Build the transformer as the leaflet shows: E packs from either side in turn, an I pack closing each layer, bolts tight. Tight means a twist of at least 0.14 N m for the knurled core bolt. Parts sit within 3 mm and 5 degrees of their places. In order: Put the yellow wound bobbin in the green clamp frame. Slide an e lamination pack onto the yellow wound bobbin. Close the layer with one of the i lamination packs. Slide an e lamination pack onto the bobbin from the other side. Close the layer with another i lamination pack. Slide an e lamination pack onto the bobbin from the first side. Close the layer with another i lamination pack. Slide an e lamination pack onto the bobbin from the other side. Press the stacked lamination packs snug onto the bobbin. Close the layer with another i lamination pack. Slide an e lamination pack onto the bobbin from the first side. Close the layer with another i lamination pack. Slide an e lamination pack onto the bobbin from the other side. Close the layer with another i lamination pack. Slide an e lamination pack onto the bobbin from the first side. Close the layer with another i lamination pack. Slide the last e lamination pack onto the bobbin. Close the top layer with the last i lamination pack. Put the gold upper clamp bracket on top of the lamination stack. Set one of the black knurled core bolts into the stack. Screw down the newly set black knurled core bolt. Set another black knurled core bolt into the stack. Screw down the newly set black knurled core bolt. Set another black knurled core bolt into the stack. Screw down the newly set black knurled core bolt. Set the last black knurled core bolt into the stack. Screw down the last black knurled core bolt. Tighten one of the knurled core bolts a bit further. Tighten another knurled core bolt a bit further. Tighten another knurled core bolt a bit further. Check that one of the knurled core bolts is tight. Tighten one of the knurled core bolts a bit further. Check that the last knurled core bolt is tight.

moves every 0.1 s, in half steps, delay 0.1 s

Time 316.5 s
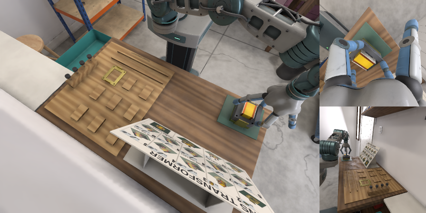C565 R600632306500600500452500412072t500455657i609500651m500546658r401500655e550561358

R494508502t500513497m500480494
R493510503t500511497m500482495r501500500
R493510503t500510498m500483496r501500500
R493506503m500484496
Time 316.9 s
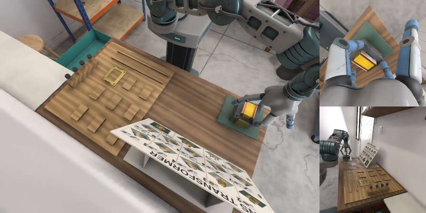C565 R599634307500600500452500412072t500455657i609500651m500546658r402500656e549561359

R494502502t500509498m500485496
hold
Rm500486496
Rm500486497
hold
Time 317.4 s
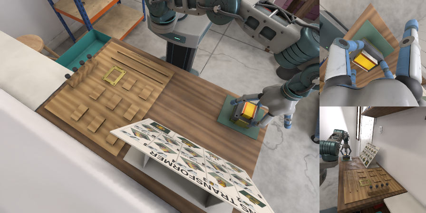C565 R598635307500600500452500412072t500455657i609500651m500546658r403500656e548561359

Rt500508499i501500499m500487497
Rt500504499i505500497m500491498r493500497
Rt500497500i506500496m500500499r482500490
R498500501t500493500i512500490m500506500r479500487
Rt500492500m500508500r483500488
Ri509500492r488500490
